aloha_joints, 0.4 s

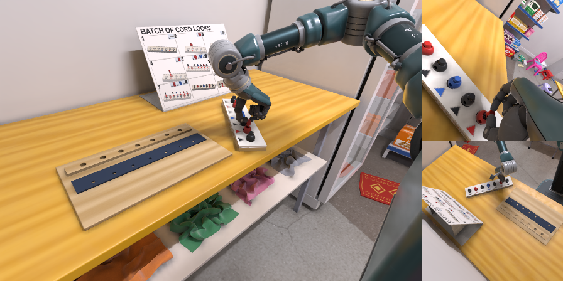R joints 115 45 -124 105 -86 107 -15, 470 -273 51, -1 0 -100, -39 -92 0, 1, tips 18 34 106, 19 56 108, 7 45 63, -10 43 56, -22 42 51. Torso joints 529. Base. Camera 138 249 367, 57 -62 -53, -71 -70 4
[2.008, 0.793, -2.159, 1.828, -1.500, 1.875, -0.268, 0.02, 0.018, 0.034, 0.106, 0.019, 0.056, 0.108, 0.007, 0.045, 0.063, -0.010, 0.043, 0.056, -0.022, 0.042, 0.051, 0.529, 0.000, 0.000, 0.000]

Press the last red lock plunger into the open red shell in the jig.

[1.999, 0.792, -2.161, 1.828, -1.506, 1.868, -0.264, 0.00, 0.018, 0.040, 0.104, 0.021, 0.049, 0.104, 0.007, 0.045, 0.063, -0.010, 0.043, 0.055, -0.021, 0.041, 0.052, 0.529, 0.000, 0.000, 0.000]
